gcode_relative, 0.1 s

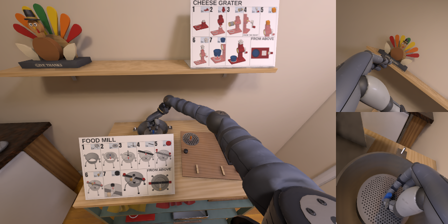R 645 -144 124, -24 10 -97, 40 92 -1, 1, tips 15 35 124, 16 56 125, 7 45 63, -10 43 56, -22 42 51. L 374 329 550, 59 -80 -10, -78 -53 -33, 96, tips 15 12 123, 21 -106 124, 4 -106 125, -13 -107 122, -28 -104 102. Base. Camera 132 -34 646, 75 -31 -58, -39 -92 0

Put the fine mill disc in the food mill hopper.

T1 G91 G1 X-0.5 Y0.6 Z-7.0 A0.0 B0.0 C0.0 S0.0
